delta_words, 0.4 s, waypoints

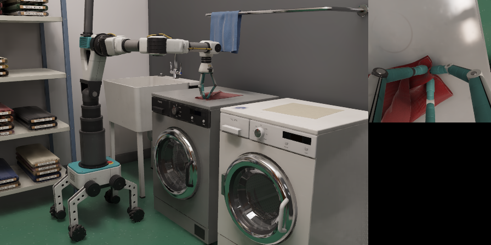R 128 376 2249, 0 100 0, -97 0 24, 10, tips 0 -10 199, 6 4 198, -14 10 198. Base. Camera 1242, 0 23 97, 100 0 0

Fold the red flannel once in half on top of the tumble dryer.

R right 2 down 3 away 3 tipaway 0 close 10t500516494i482489492m519487493 B500500500
